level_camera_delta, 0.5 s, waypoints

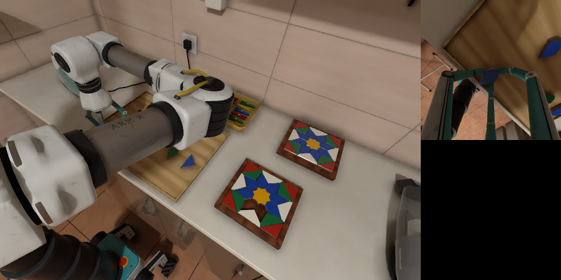R -313 548 466, 0 100 0, 97 0 -23, 34, tips 0 -24 199, 21 13 199, -20 11 199. Base. Camera 598, 4 76 64, 100 -5 0

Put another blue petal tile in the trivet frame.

R669479416499517500485t500505499i493496498m506496498 B500500500
